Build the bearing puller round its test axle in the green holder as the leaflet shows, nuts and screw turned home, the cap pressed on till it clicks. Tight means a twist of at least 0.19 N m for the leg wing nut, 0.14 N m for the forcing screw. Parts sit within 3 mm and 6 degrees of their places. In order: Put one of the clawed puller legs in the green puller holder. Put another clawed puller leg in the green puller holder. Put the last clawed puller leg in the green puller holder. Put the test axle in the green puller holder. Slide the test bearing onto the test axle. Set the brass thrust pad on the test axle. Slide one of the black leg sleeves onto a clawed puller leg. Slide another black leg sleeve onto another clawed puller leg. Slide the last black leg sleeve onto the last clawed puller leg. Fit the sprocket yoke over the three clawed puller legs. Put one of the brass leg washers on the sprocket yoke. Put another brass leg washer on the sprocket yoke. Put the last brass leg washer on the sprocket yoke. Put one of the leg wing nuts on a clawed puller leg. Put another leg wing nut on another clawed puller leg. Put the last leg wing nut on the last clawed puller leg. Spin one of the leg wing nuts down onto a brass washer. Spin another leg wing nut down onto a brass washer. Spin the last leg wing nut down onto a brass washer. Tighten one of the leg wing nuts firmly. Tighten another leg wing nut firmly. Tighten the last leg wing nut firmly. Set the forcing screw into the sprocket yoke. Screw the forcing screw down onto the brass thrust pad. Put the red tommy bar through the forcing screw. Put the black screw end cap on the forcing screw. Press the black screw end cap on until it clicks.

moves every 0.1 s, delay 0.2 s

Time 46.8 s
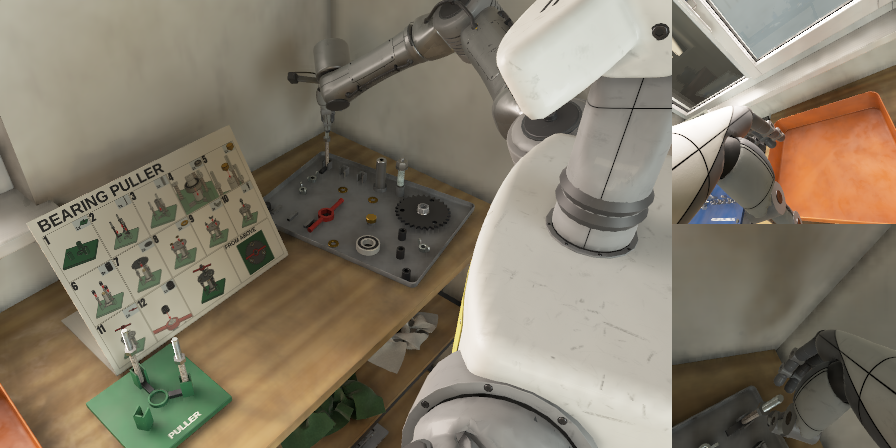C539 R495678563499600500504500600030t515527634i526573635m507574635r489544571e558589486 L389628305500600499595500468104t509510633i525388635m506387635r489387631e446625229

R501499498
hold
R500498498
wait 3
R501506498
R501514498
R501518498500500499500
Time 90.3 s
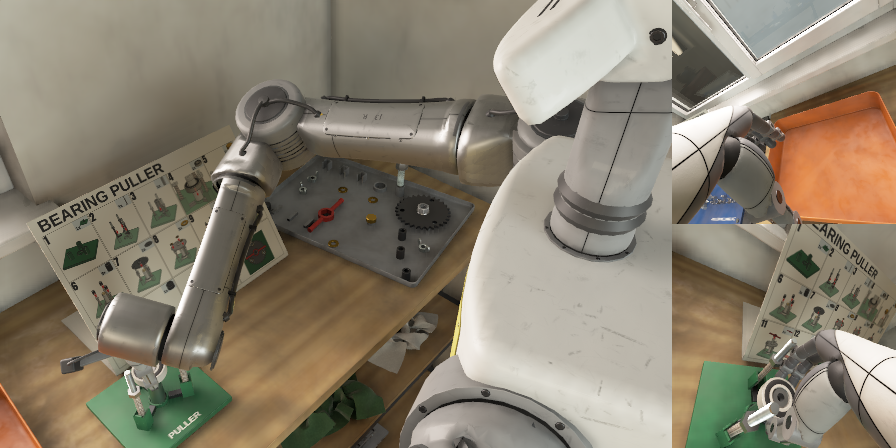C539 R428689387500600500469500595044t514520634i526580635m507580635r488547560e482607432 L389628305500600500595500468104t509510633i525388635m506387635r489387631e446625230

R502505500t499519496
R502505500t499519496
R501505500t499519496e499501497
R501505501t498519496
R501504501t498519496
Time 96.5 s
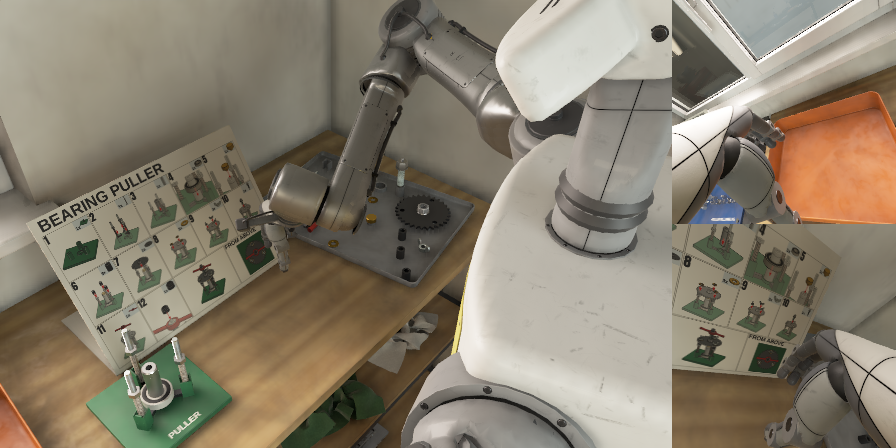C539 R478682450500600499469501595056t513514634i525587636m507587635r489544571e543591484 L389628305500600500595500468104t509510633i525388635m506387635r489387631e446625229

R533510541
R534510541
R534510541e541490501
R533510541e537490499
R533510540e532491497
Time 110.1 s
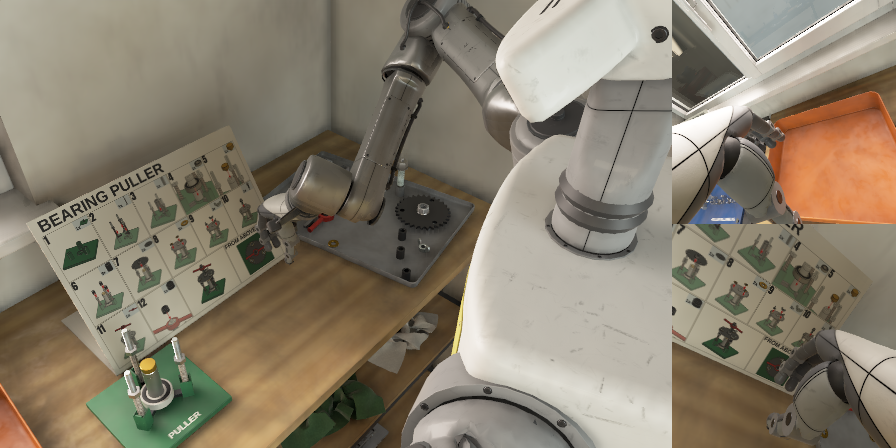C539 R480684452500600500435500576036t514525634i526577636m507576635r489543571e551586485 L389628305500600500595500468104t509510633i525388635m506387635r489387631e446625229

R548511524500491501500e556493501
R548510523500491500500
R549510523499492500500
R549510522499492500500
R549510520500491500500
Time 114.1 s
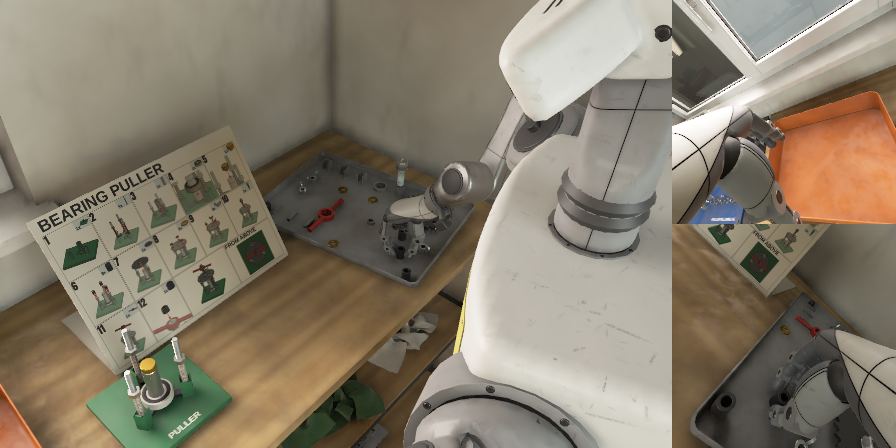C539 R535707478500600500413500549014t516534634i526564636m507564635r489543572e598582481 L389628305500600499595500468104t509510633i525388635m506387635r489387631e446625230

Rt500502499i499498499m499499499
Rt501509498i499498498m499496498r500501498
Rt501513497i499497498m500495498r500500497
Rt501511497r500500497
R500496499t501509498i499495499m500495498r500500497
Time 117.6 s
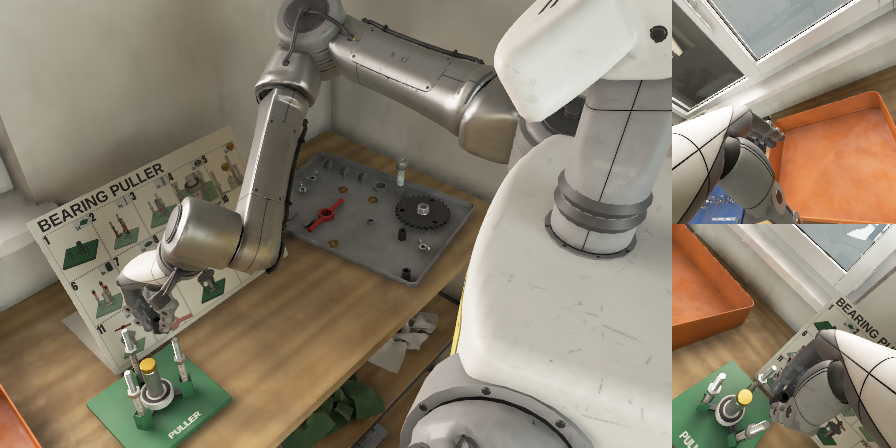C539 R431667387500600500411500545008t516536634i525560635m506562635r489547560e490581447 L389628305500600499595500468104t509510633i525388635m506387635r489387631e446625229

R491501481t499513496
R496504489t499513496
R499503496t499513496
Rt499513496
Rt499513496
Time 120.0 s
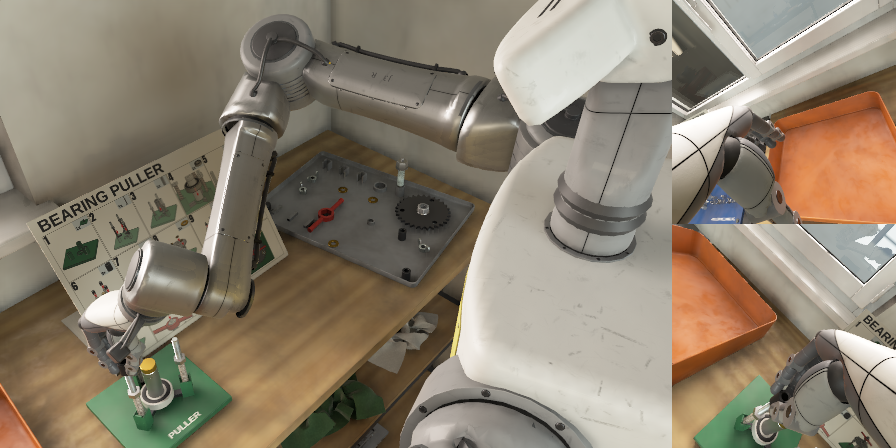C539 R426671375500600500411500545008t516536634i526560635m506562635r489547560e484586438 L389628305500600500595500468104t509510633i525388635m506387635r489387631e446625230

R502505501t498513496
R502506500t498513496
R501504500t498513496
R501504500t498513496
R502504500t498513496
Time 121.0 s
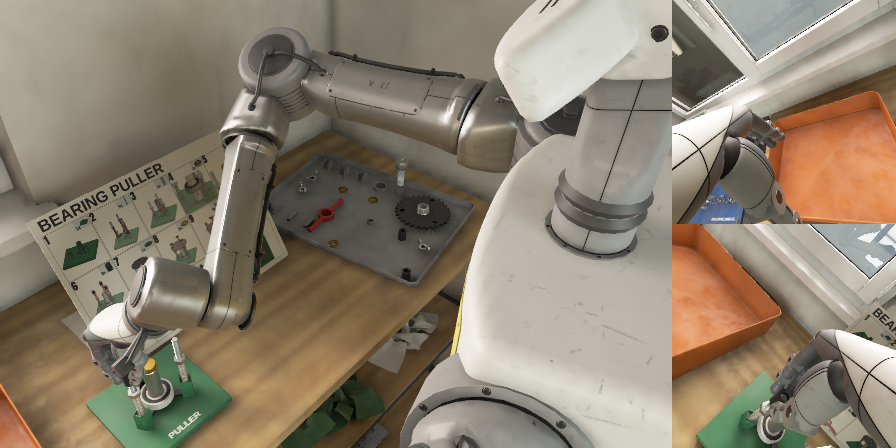C539 R425677375500600500411500545008t516536634i526560635m506562635r489547560e484590437 L389628305500600500595500468104t509510633i525388635m506387635r489387631e446625229

R501505501t497513496
R501505501t497513496
R501504500t497513496
R502504500t497513496
R502505501t497513496
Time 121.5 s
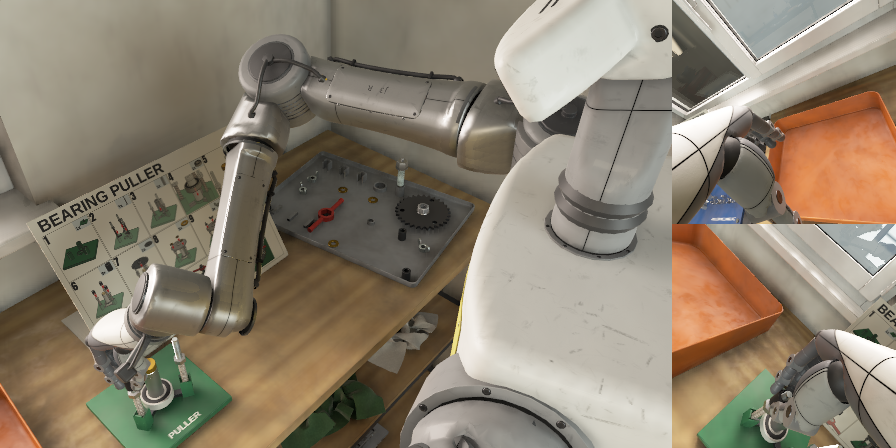C539 R425680375500600500411500545008t516536634i526560636m506562635r489547560e483592437 L389628305500600500595500468104t509510633i525388635m506387635r489387631e446625229

R501505501t497513496
Rt497513496
R502500500t497513496
Rt497513496
Rt497513496
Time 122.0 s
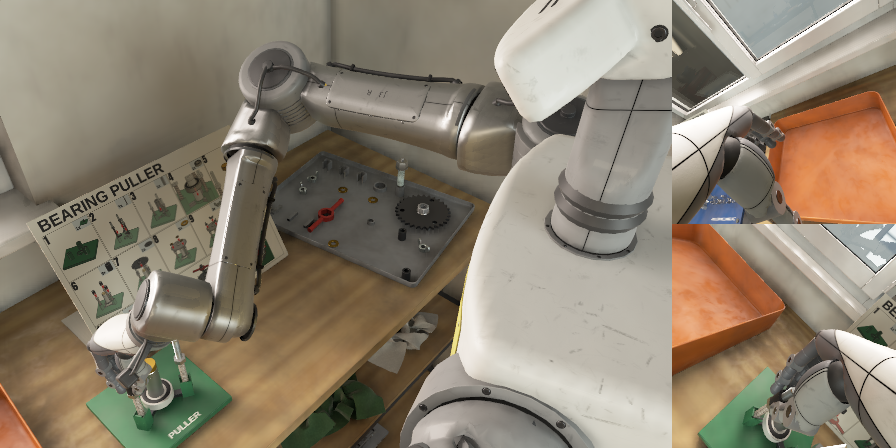C539 R425682375500600500411500545008t516536634i526560636m506562635r489547560e483594437 L389628305500600500595500468104t509510633i525388635m506387635r489387631e446625229

Rt497513496
Rt497513496e503516504
Rt497513496e510539511
Rt497513496e514552511
R501500501t496513496e516555507
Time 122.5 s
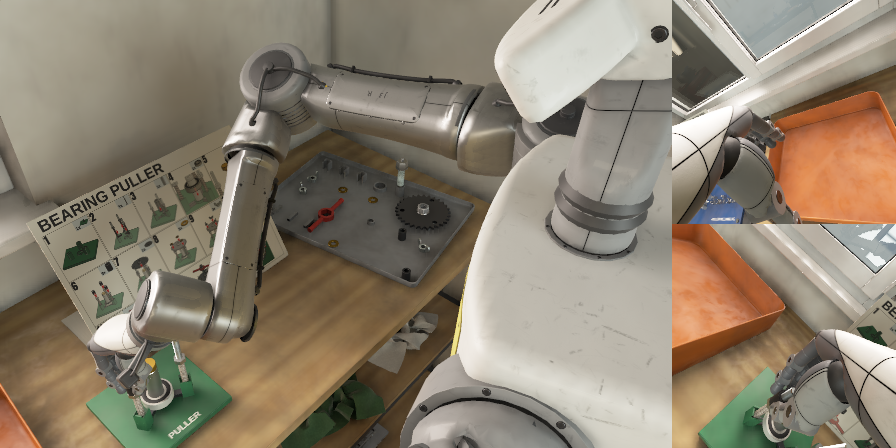C539 R425682374500600500410500545008t516536634i526560636m506562635r489547560e486602440 L389628305500600500595500468104t509510633i525388635m506387635r489387631e446625230

Rt496513496e517556502
Rt496513496e518555497
Rt496513496e519555492
Rt496512496e519553487
Rt496512496i499495498e519551482
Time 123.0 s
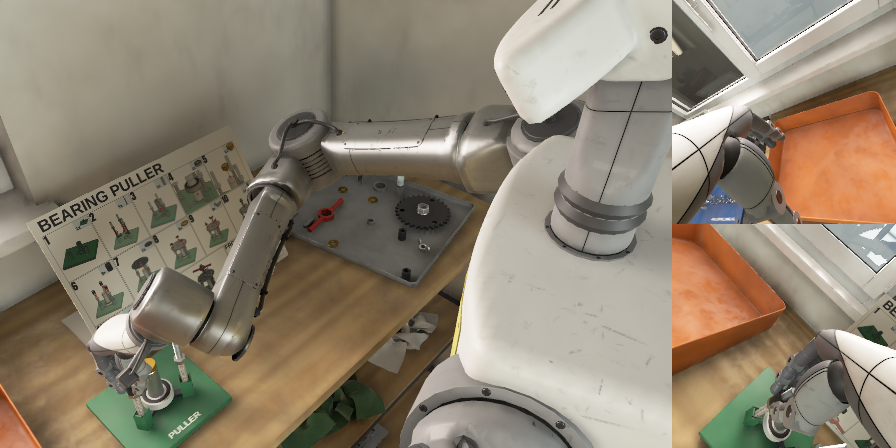C539 R425682374500600500410500545008t516536634i526560636m506562635r489547560e495631440 L389628305500600500595500468104t509510633i525388635m506387635r489387631e446625229

Rt496513496e519548477
Rt496511496i499496498m500494497e519545473
Rt498505499i500498500m500497499e512528480
R502499501t500499500i500500501m499500500
Ri500501500m500501500
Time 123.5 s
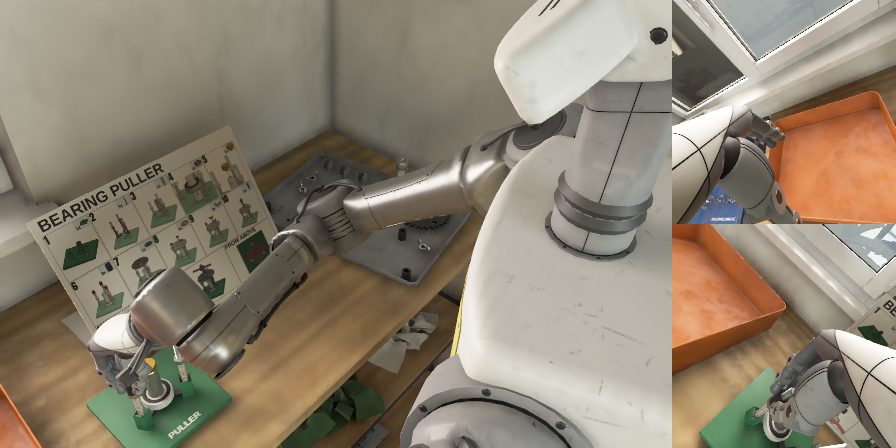C539 R425682374500600500410500545009t516536634i526560635m506562635r489547560e504654429 L389628305500600500595500468104t509510633i525388635m506387635r489387631e446625230

R501499501e498496502
R501490500t500499500i500502500m501501500
R501478501t500498500i500503500m500502500
R506470507500499500500t499494500i500507500m500507500r500499502
R513468516t499492500i499511500m500510500r500498505
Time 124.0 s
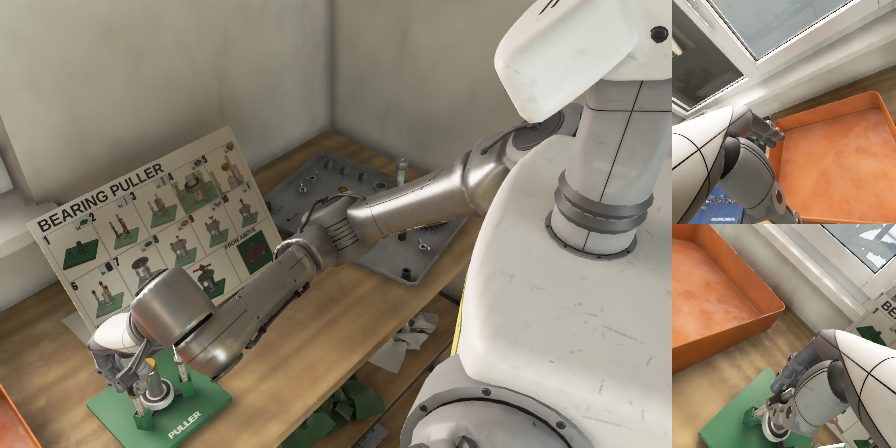C539 R425679375500600500411500545013t516534634i526562636m507564635r489547560e503652430 L389628305500600500595500468104t509510633i525388635m506387635r489387631e446625230

R521478529500499500500t499494500m500508500r500499506e512494526
R528493540t500498500r500499506e526500536
R532504545500498499500t500501500r500499505e537504539
R533508546r500498504e543504538
R533509545500499499500r500499503e545502536
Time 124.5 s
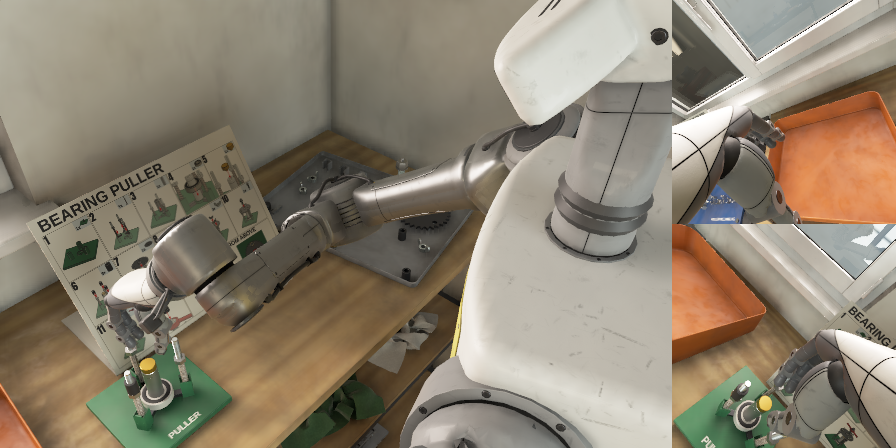C539 R435669389499600500410499543031t515527634i525574636m506574635r489545567e513651445 L389628305500600500595500468104t509510633i525388635m506387635r489387631e446625230

R533510545500498500500e549500535
R533510544500498500500e551497533
R534509543
R535509543500499499500e555497523
R536510542500498499500
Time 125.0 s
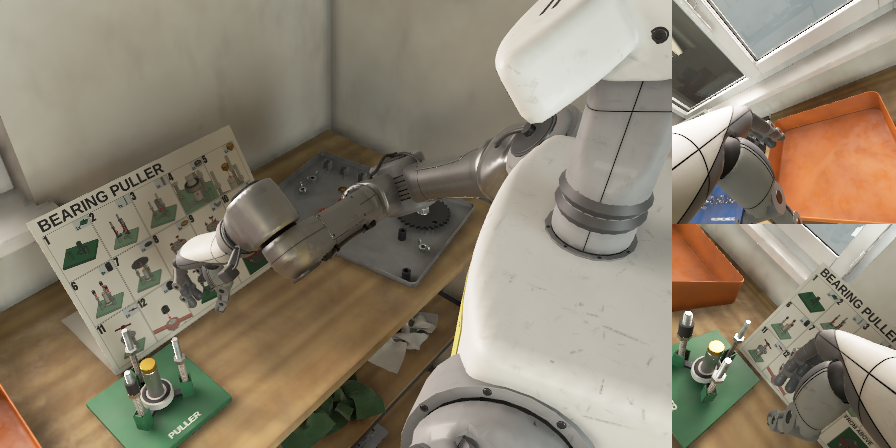C539 R453674413499600500408499540030t515528634i525574636m506574635r489544571e541650464 L389628305500600500595500468104t509510633i525388635m506387635r489387631e446625229

R537510540500498500500
R537509540
R538509539500499500500
R539509538500498500500
R540509537
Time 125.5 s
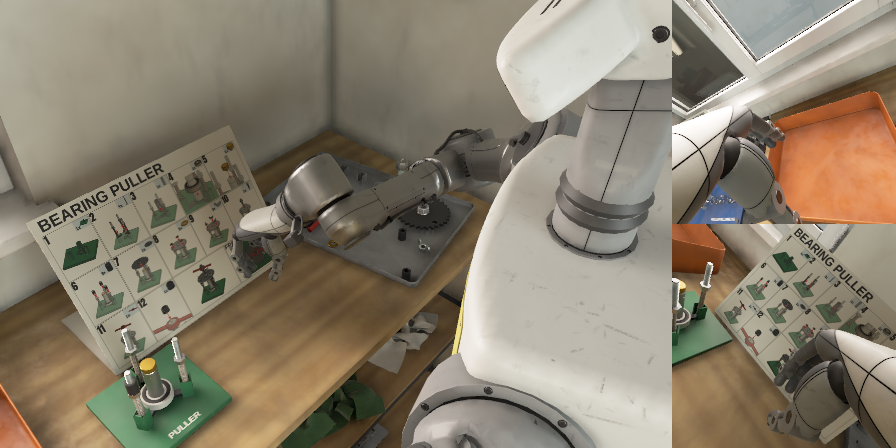C539 R472680436500600500407500537030t515528634i525574636m506574635r489544571e574643474 L389628305500600500595500468104t509510633i525388635m506387635r489387631e446625229

R540510537500499500500e553463506
R540510536500499500500
R541509536500499500500
R542509536500498500500
R541510535
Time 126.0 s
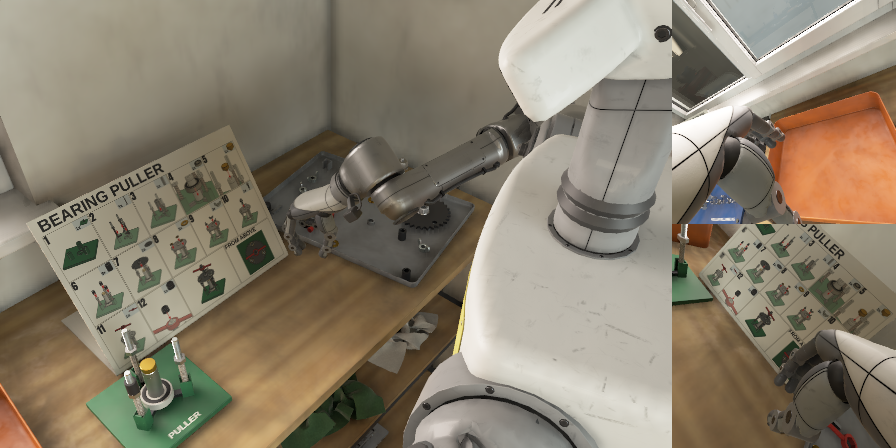C539 R494685456500600499406500534030t515528634i525574636m506574635r489544571e604622477 L389628305500600500595500468104t509510633i525388635m506387635r489387631e446625230

R542510534501499500500
R542509534501499500500m500499500
R543509534500498500500
R542510533
R541509531500499499500
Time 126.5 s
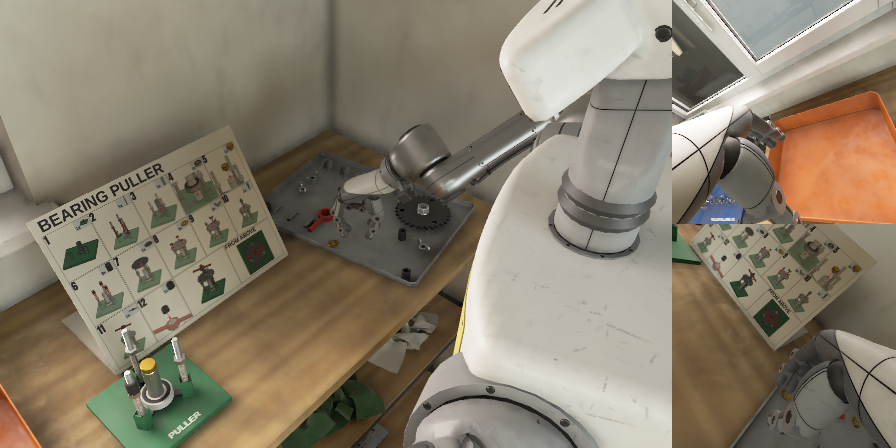C539 R516691476500600500405500531030t515528634i525574636m506574635r489544571e621599473 L389628305500600500595500468104t509510633i525388635m506387635r489387631e446625230

R538508529e510480494
R531507523501499500500e505487496
R524505516e505494496
R514502509e503497498
R506500503500500499500e500498500
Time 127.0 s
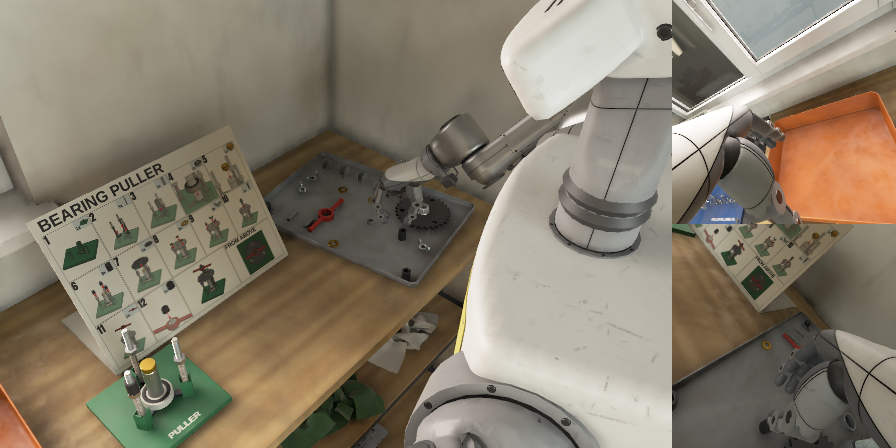C539 R536695492500600500404500528029t515528634i525574636m506573635r489544571e627590469 L389628305500600500595500468104t509510633i525388635m506387635r489387631e446625230

Re499498501
R500499499500500500500
hold
hold
R500504498
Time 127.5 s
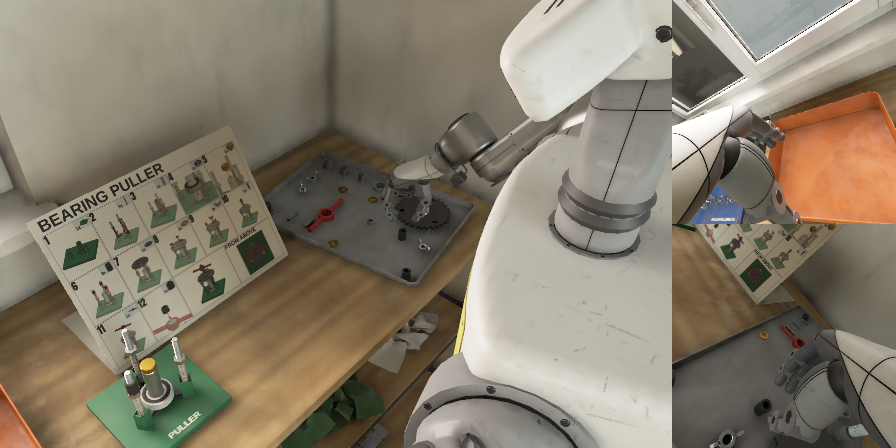C539 R538696493500600500404500528029t515528634i525574636m506573635r489544571e627590469 L389628305500600499595500468104t509510633i525388635m506387635r489387631e446625230

R500512498
R500518498
R500520499
R500518499
R501512499
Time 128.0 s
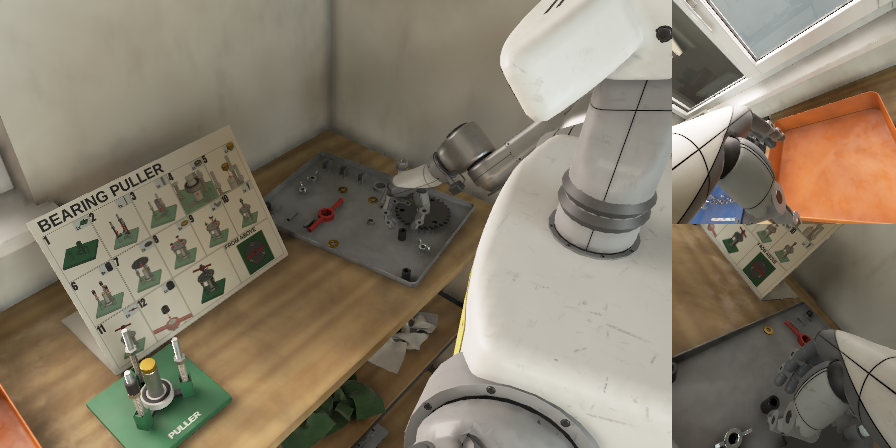C539 R538703493500600499404500528029t515528634i525574636m506573635r489544571e627598469 L389628305500600499595500468104t509510633i525388635m506387635r489387631e446625230

R501506499
hold
hold
hold
hold
hold
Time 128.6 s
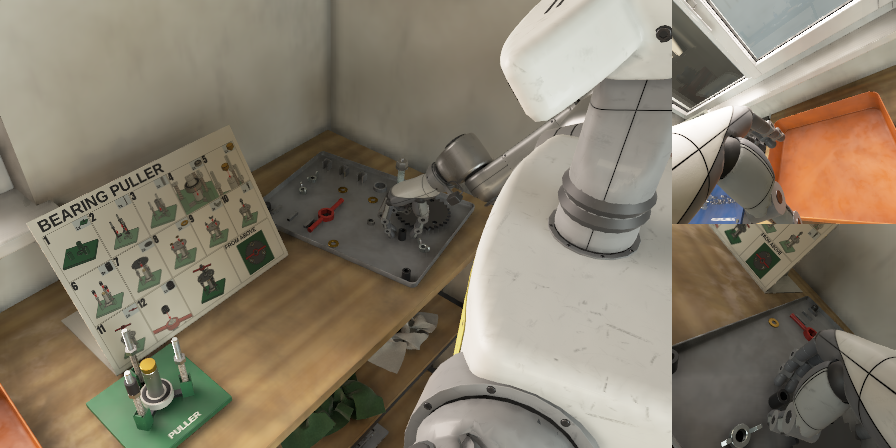C539 R538707493500600500404500528029t515528634i525574636m506573635r489544571e627602469 L389628305500600499595500468104t509510633i525388635m506387635r489387631e446625230

R500499498
hold
R500499498
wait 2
Rt500502500i500496499m500498500
Rt501505500i500493499m500495500
hold
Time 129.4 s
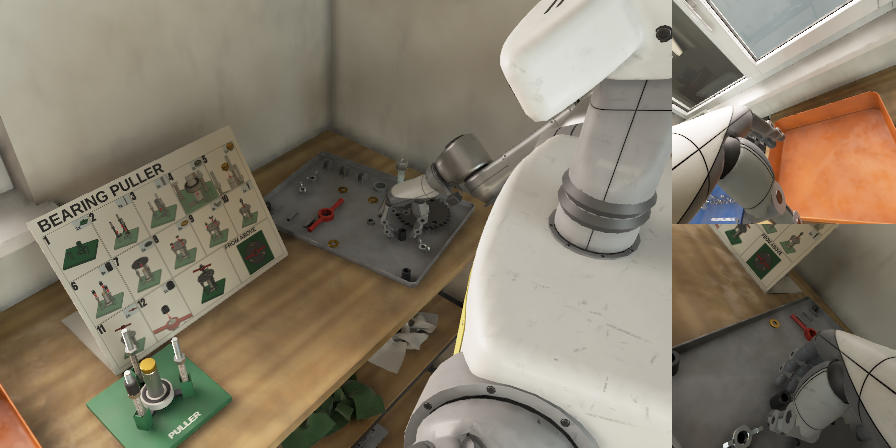C539 R537707492500600500404500528029t515528634i525574636m506573635r489544571e627602468 L389628305500600499595500468104t509510633i525388635m506387635r489387631e446625230

Rt501504500i500496500m500495500
Rt501503500i500496500m500495500
Rt501503500m500495500
Rt501504500i500496500m500495500
Rt501504500i500496500m500495500
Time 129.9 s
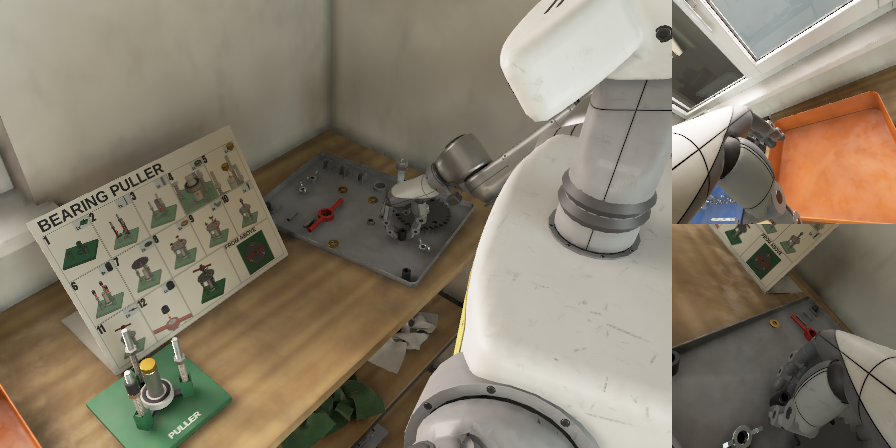C539 R537707493500600500404500528015t516534634i525565635m506566635r489544571e627602468 L389628305500600499595500468104t509510633i525388635m506387635r489387631e446625230

Rt500499500i500496500m501500500
Ri500496500
Rt501504499i500500499m500497499
Rt501511498i500499499m499494498r500500499
Rt502514497i499498499m499493498r500500497
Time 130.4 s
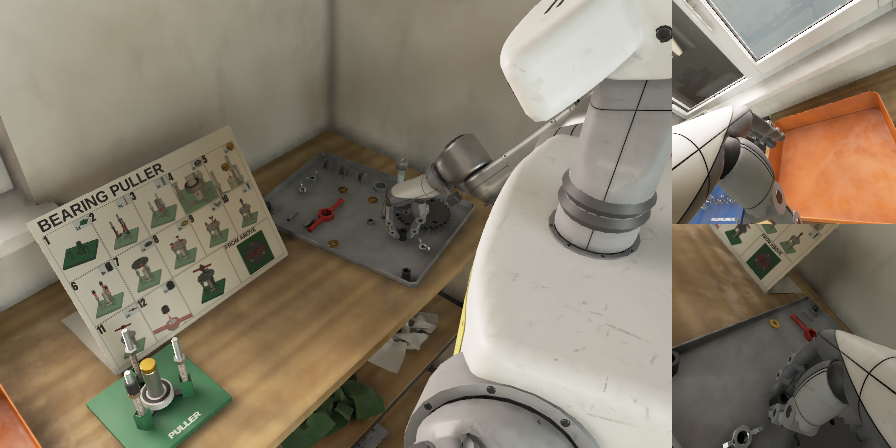C539 R537707492500600500404500528013t516533634i526560636m507564636r489544571e628602468 L389628305500600499595500468104t509510633i525388635m506387635r489387631e446625230

R501497499t501512497i499496499
R501491499t501510497m500493497r500500497
R498485497t501510497i499495498r500500497
R491478492t501510497m500492496r500500497
R483475485t501511497r500500497
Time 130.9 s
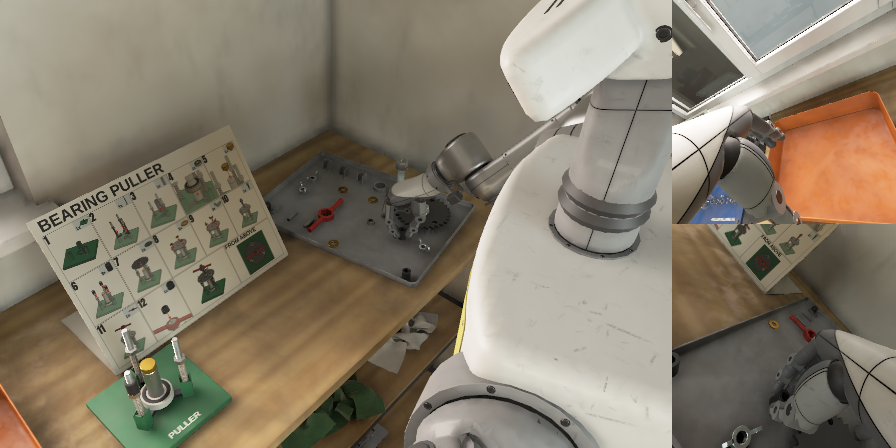C539 R537705492500600500404500528009t516537634i525561635m507563636r489544567e628599469 L389628306500600499595500468104t509510633i525388635m506387635r489387631e446625230

R473478476t501512496r500501497
R464482469500501500500t501514495i499495498m500492496r500501497
R460485467t501514495r500501497
R460488466t501514495m499491496r500501498
R461488466t501514496
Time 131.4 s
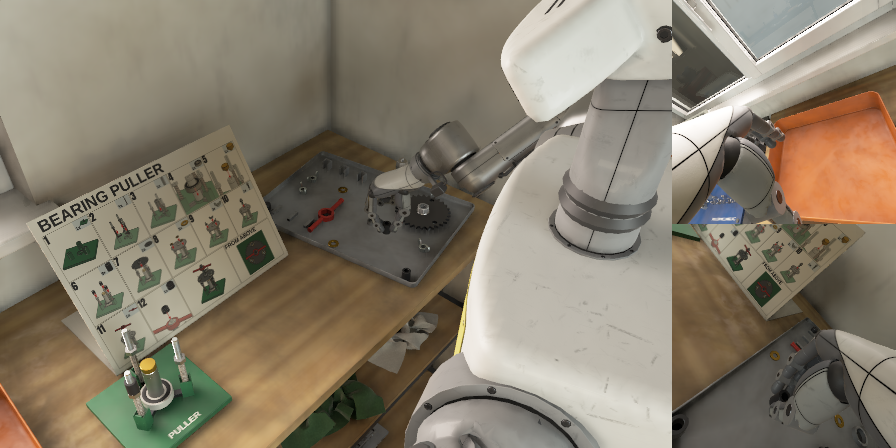C539 R523694481500600500404500529009t516537634i525561635m507563636r489545563e621598473 L389628305500600499595500468104t509510633i525388635m506387635r489387631e446625230

R461488466500500501500t501514496r500502499
R460488465t500513496
R460488466t500514496
R460488466500501500500t500514496e459539506
R460489466t500514496
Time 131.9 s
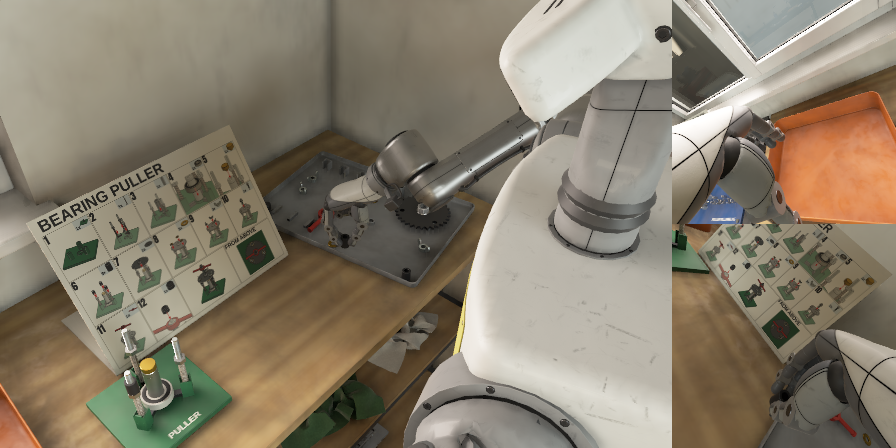C539 R501688462500600500404500529008t516537634i525561635m506563636r489547560e607618477 L389628305500600499595500468104t509510633i525388635m506387635r489387631e446625230

R460489466t500513496
R461488466t500513496
R461488466t500513496
R460489466t500513496
R460489466500501500500t500513496
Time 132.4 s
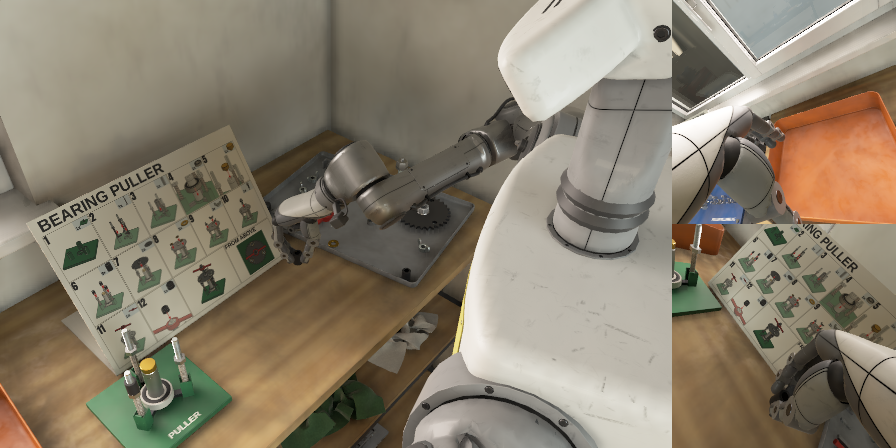C539 R479682444500600500405500530008t516537634i525561635m506563636r489547560e579637476 L389628305500600499595500468104t509510633i525388635m506387635r489387631e446625230

R460488466t500513496e440517488
R461488467t500513496e441511486
R461488467500500501500t499513496e443509482
R461488467t499513496e445507478
R461488467t499513496e446504476
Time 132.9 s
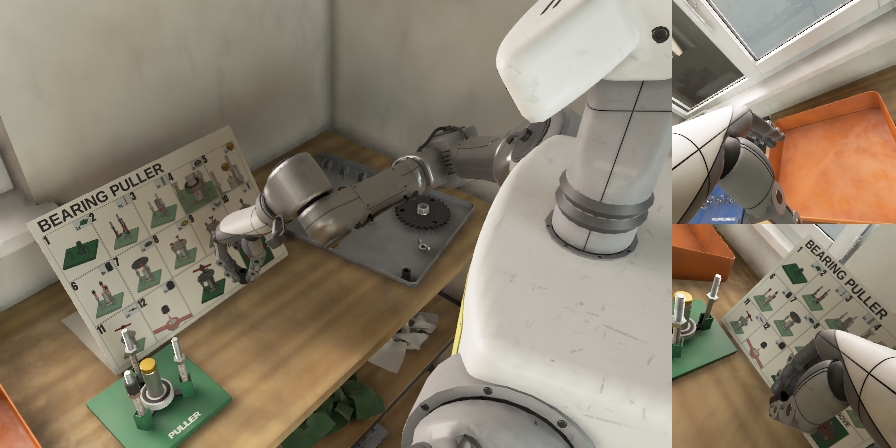C539 R456677425501600500405501531008t516537634i525561635m506563636r489547560e547646468 L389628305500600499595500468104t509510633i525388635m506387635r489387631e446625230

R461489467t499513496e448500475
R461489467500501501500t499513496e450497473
R462489467t499513496
R464489470t499513496
R469490474t499513496
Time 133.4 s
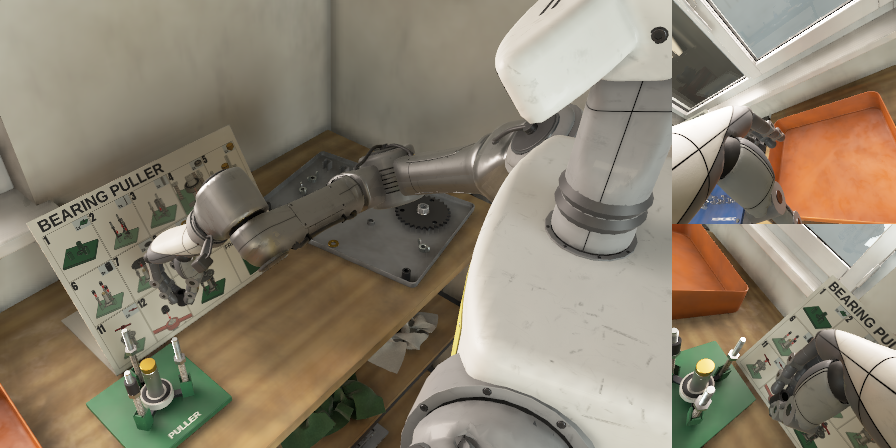C539 R434671407500600500405500532008t516537634i525561635m506563636r489547560e519646454 L389628305500600499595500468104t509510633i525388635m506387635r489387631e446625229

R476492479t499513496
R483495485t498513496
R490496491t498513496
R496497497t498513496
Rt498513496i499495499
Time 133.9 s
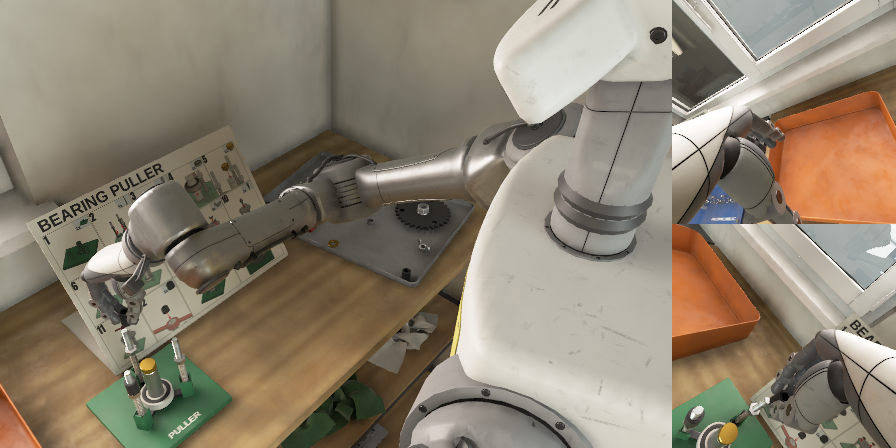C539 R419667395500600500405500532008t516537634i525561635m506563636r489547560e506644444 L389628305500600500595500468104t509510633i525388635m506387635r489387631e446625230

R502499501t498513496
Rt498513496
R501499500500501500500t498513496
R501499500t498513496
R502501501t498513496
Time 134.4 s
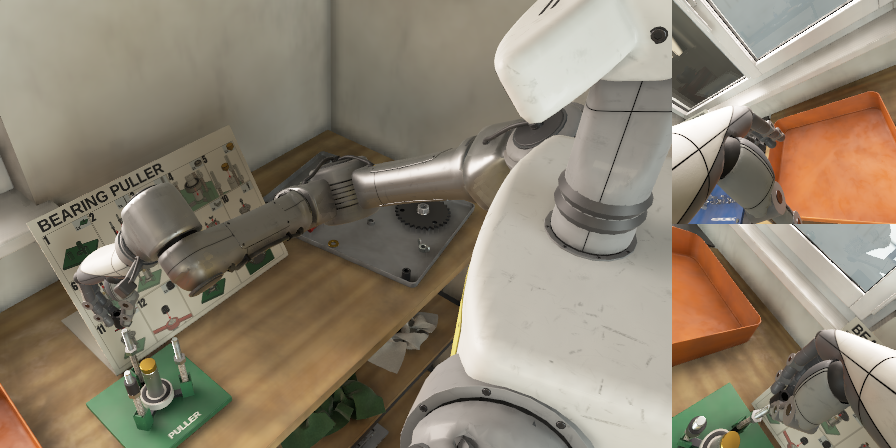C539 R418667394500600500405500532008t516537634i525560635m506563636r489547560e505644443 L389628305500600500595500468104t509510633i525388635m506387635r489387631e446625229

R502503501t498513496
R502503501t497513496
R502503500t497513496
R502503500t497513496
R503504500t497513496
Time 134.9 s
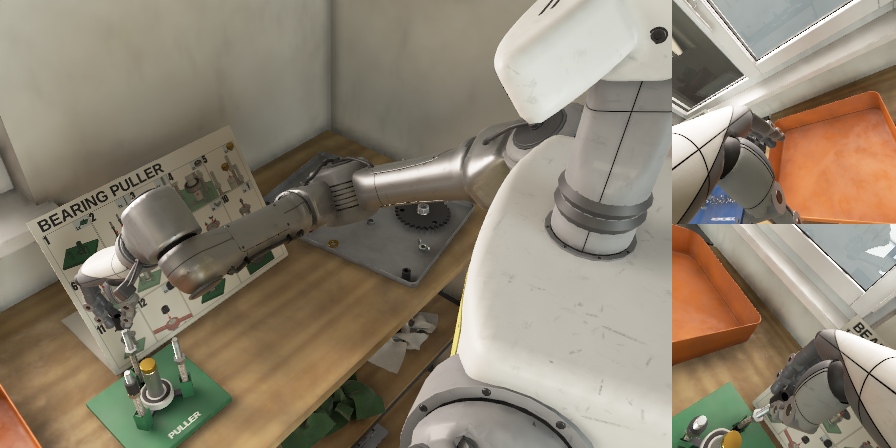C539 R419668394500600500406500533008t516537634i525560635m506563636r489547560e506644443 L389628305500600500595500468104t509510633i525388635m506387635r489387631e446625229

R502504500t497513496e501499502
R502504501t497513496
R502504501t497513496
R502505500t497513496
R501505500t497513496
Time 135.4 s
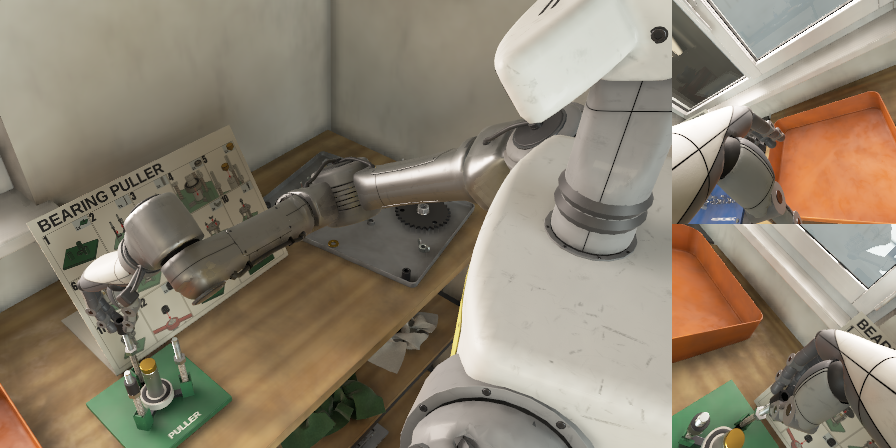C539 R419671394500600500406500533008t516537634i525560635m506563636r489547560e507645444 L389628305500600500595500468104t509510633i525388635m506387635r489387631e446625229

R501505500t497513496
R501504500t497513496
R501504501t496513496
R502504501t496513496
R502505501t496513496
